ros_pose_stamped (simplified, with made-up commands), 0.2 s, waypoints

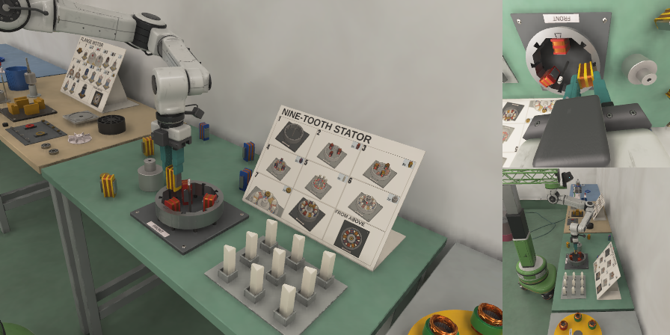R 525 -376 137, 0 0 -100, -12 99 0, 28. Base. Camera -59 -1098 616, 70 55 -46, 64 -77 5
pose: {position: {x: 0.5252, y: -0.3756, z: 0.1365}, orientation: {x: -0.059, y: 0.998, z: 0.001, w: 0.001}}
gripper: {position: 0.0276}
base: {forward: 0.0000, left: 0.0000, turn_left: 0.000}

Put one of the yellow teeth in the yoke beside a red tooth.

pose: {position: {x: 0.5245, y: -0.3758, z: 0.1362}, orientation: {x: -0.059, y: 0.998, z: 0.001, w: 0.001}}
gripper: {position: 0.0000}
base: {forward: 0.0001, left: 0.0000, turn_left: 0.000}
